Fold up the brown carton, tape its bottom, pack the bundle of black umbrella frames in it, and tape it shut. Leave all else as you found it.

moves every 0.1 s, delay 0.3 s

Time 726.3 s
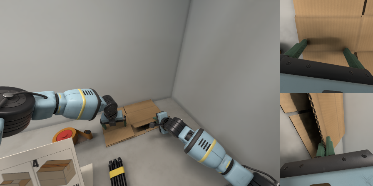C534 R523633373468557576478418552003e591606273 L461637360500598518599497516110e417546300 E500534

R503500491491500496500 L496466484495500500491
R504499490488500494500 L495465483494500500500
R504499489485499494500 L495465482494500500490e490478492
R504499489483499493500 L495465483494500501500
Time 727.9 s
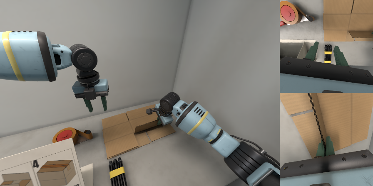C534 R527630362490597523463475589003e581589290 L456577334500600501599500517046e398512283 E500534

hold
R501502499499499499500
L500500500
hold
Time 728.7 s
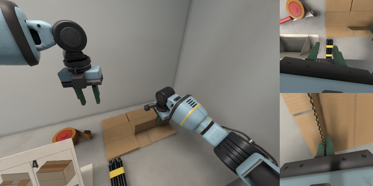C534 R527629361496599509461490592003e574584294 L455563328500600500599500517039e396506278 E500534

R503473493501500500500
R504470492501500500500
R504468491501500500500
R504467491501500500500e512487502
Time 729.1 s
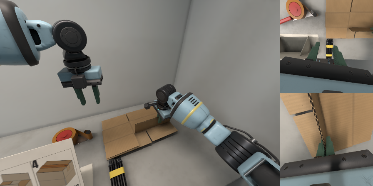C534 R528623359496599509462490592003e576583294 L455563328500600500599500517039e396506278 E500534

R503466492502500501500e515480504
R503467493502500501500e517475505
R503472494502499501500e516474504
R502477495e513478502
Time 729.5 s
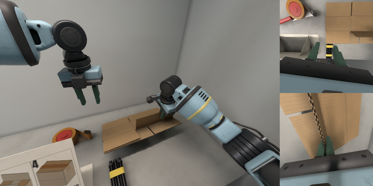C534 R529609356495599512462487592003e581579295 L455563328500600500599500517039e396506278 E500534

R501482495502500501500
R500491497
hold
hold
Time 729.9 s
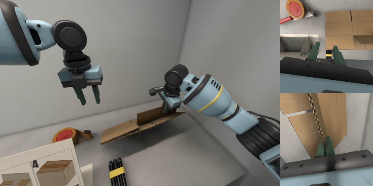C534 R531597353494599515462484591003e588569296 L455563328500600500599500517039e396506278 E500534

hold
hold
hold
R500499499
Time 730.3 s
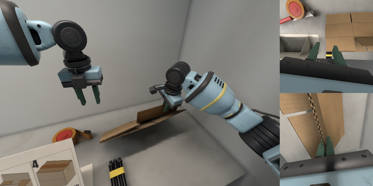C534 R531594352494598516462482591003e589568296 L455563328500600500599500517039e396506278 E500534

hold
hold
R500499500
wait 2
R501500501 B499501500
R503500502 B499503500
R505499502 B498505500
R506499503 B496507500
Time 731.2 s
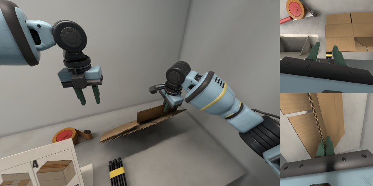C534 R531594352494598516462482591003e589567296 L455563328500600500599500517039e396506278 E500534

R507500504 B495508500
R509499504 B495510500
R511499506 B494511500
R512500507 B493512500
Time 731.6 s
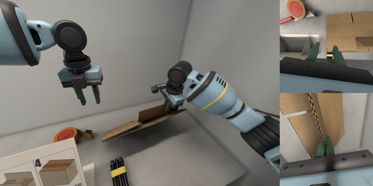C534 R533594353493598516462483591003e590567296 L455563328500600500599500517039e396506278 E500534

R513500507 B493513500
R513499506 B493514500
R513499507 B493514500
R513500507 B493513500
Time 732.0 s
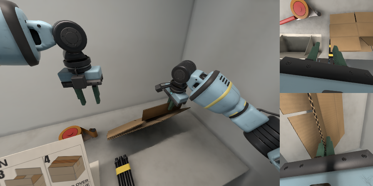C534 R538594356493598516462483591003e592567295 L455564328500600500599500517039e396506278 E500534

R513500507 B493512500
R513500506 B494512500
R511499506 B494511500
R508500505 B495510500
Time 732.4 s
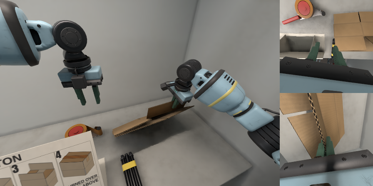C534 R544594359494598516462483591003e594566295 L455563328500600500599500517039e397506278 E500534

R508500504 B496508500
R507500503 B497506500
R505500503 B497504500
R503500502 B498503500
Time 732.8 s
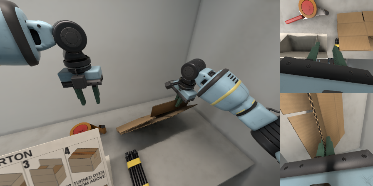C534 R548594361493598516462483591003e596565294 L455563328500600500599500517039e396506278 E500534

hold
hold
R500500500
hold
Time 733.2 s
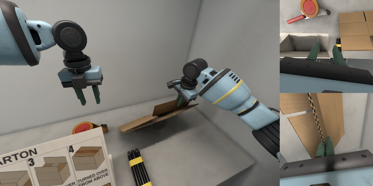C534 R550594363493598516462482591003e596565294 L455563328500600500599500517039e396506278 E500534

hold
hold
hold
hold
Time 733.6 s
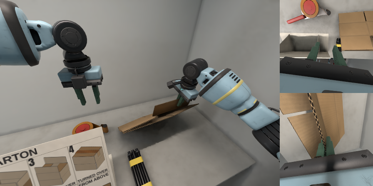C534 R550594363493598516462482591003e596565294 L455563328500600500599500517039e396506278 E500534

R500496492497505502500
R499492484494510503500e505495499
R498491482493512503500e507490499
R497491482493512504500e507489499
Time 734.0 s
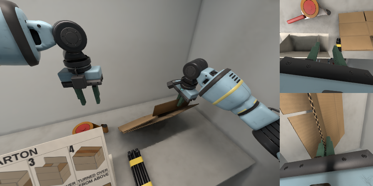C534 R550594362493599516463483591003e596565294 L455563328500600500599500517039e396506278 E500534

R498491482492512504500e508489498
R499491483492512504500e509488498
R499492483493512503500e509489497
R498492483493512503500e510489496
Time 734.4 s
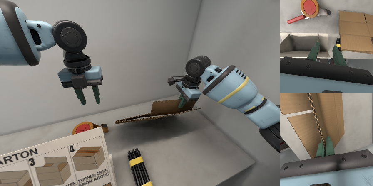C534 R550590354491599507481491598003e599562293 L455564328500600500599500517039e396507278 E500534

R498492482493512504500e510489496
R499492482493512504500e511490495
R499491482493511504500e510489494
R499492482492512504500
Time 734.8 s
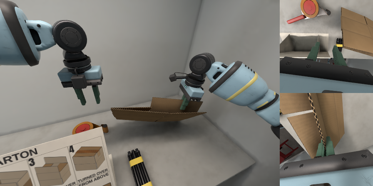C534 R549587347487599498500502600003e603557292 L455563328500600500599500517039e396506278 E500534

R499492482493512504500
R500493482493512503500
R500491483493512503500
R498491483493511504500 L502499499
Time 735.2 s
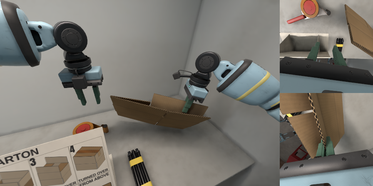C534 R549584339481598490518513597003e608554290 L455564329500600500599500517039e396507278 E500534

R494495484493511504500 L512496496500497499500
R490499485493512504500 L522492492501495498500
R488501485492512504500e505503497 L526491491501494497500
R487501484493512504500 L526491490501494497500
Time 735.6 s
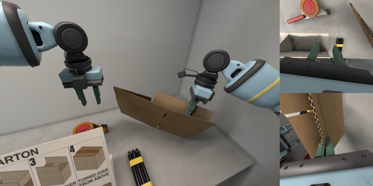C534 R548581331474595484534525591003e611555287 L456564328500600500598500517039e397507278 E500534

R487501485493512504500 L526491490500494497500
R488501486493512504500 L527491489500494497500e514489500
R488502485493511504500 L526492490501494498500
R487501484493511504500 L526492491501494498500e511500505
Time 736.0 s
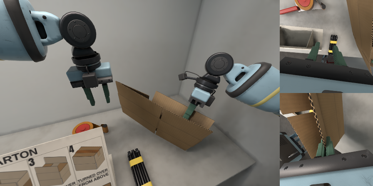C534 R543580324466592479549536579003e614555285 L467559324504600502596495526039e401504279 E500534

R487501484493512503500 L527497496501496497500
R488501485493512503500 L527503502501498496500
R488500484493512504500 L528504506501500496500
R487501484493512504500 L529506507501500496500
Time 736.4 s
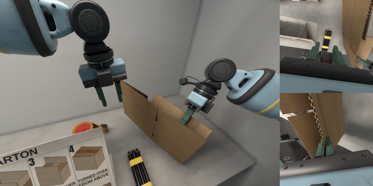C534 R537581317457587476560547564003e616558283 L479556320508600503593492535039e407500280 E500534

R487501484494512504500 L528506506502500496500
R488501484493512504500 L527507506502500495500
R488500484493511504500 L527506506502500495500
R488500486494511503500 L525505506501500496500e518501505
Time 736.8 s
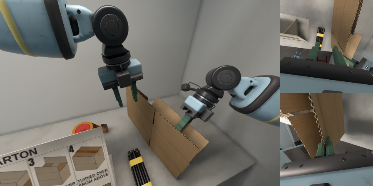C534 R531582310449583476569556546003e618560281 L491558322513599505592486535039e414502284 E500534

R493501491496507502500 L516503504501500498500
R498500497
hold
hold
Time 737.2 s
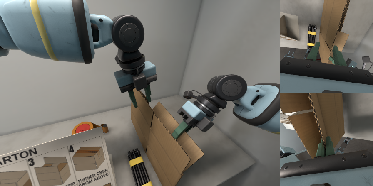C534 R526582303442578477573563528003e621562277 L502560325519598507592480535039e422504287 E500534

hold
R500500500501500500500
R500500500502500499500 L503503501499500501493
R500500499502500496500 L508508503499500503500
R500500499502499494500 L512512505499500504490
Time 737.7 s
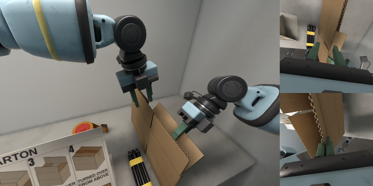C534 R526582303441577477573563527003e621563277 L503560325519598507591479535039e423504287 E500534

R499500499502499494500 L514513506499500504500
R499500499502500495500 L510510504499500503500
L504505502
hold
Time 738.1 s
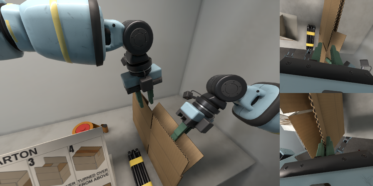C534 R526582303446581478576558529003e620561279 L506563326516599506592483535026e428505289 E500534

L500500499500500500500
hold
L498502500
L495507499
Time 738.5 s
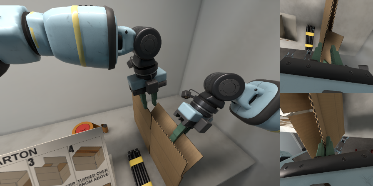C534 R526582302450584480579554530003e619560280 L509566328513599505593486535026e432507290 E500534

L494512499
L497515500
L500517501
L502517501
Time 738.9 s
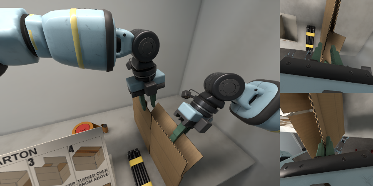C534 R526582302450584480578554530003e619560280 L507568327513599505593486535026e431507291 E500534

L502517501
L502518501e503505503
L501514500
hold
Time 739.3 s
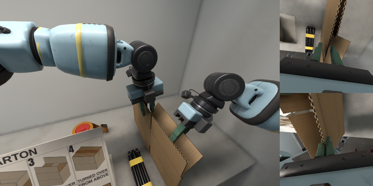C534 R526582302450584480579554530003e619560280 L507575327513599505593486535026e431510292 E500534

hold
hold
hold
L500500500500500500474
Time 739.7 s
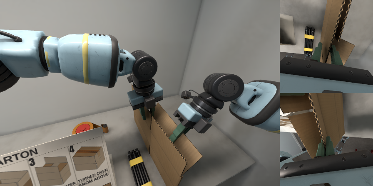C534 R526583303450584480578554530003e619560280 L508580328513599505593486535026e431512293 E500534

hold
hold
hold
hold
hold
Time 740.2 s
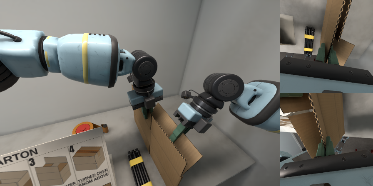C534 R526583303450584480578554530003e619560280 L508580328513599505593486535005e431512293 E500534

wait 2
R504500500 L502500499
R508501500 L503500498
R511501501 L502500497
R513500501 L501500495
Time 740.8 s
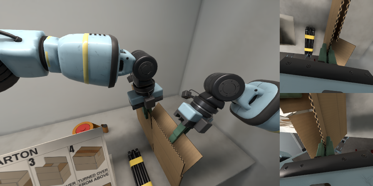C534 R526582303450584480579554530003e619560280 L508581328512599505593487535002e432512293 E500534

R516500502 L501499494
R519501503 L502499493
R521501504 L502500491
R523501506 L502500489
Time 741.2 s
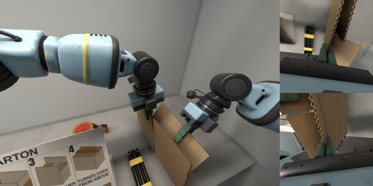C534 R531582303449584480578555530003e622560277 L508581326513599505592486535002e432512293 E500534

R523502507 L502499487
R522502507500500498500 L503499486
R522501509501500497500 L504499484
R523500511501500496500 L505500483500501498500e500494497
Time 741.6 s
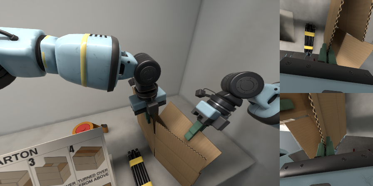C534 R541583305449583480578555530003e627560272 L509581322513599506592486536002e432511293 E500534

R522500513501501496500 L506500482
R519500514501501497500 L507500481
R517501515502500497500 L508500480
R514501516502500496500 L508500479500501498500
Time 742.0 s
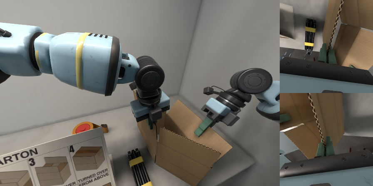C534 R551583310452585480580552531003e629559269 L511581315513599506592486536003e432509292 E500534

R509501518501501496500 L507499478
R505500519501501497500 L507499479500501498500e503492495
R501500519502501497500 L508499480
R497501519502501497500 L508500480501501498500
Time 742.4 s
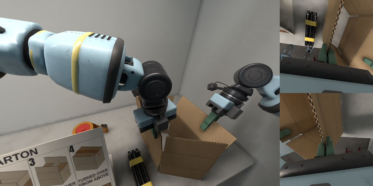C534 R558583316456588482582547532003e629558269 L514582306514599506592485536003e433507291 E500534

R493500520 L509499481
R491500518501500499500 L508500483
R492500511 L505500490
hold
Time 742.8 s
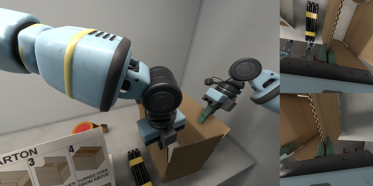C534 R559583324461590483584543533003e625557274 L517582297514599506592484536003e436503288 E500534

L502499500
hold
R498500501 L502499500
R493501509 L504499498
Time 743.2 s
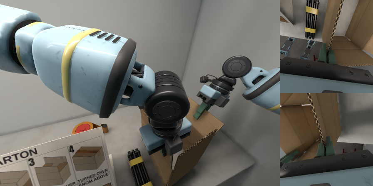C534 R557583328461591483585542533003e621557278 L519582293515599506592484536003e438502288 E500534

R488501518 L508499495
R484501521 L510498495
R482500520e482496516 L511498496
R482500518 L512499497
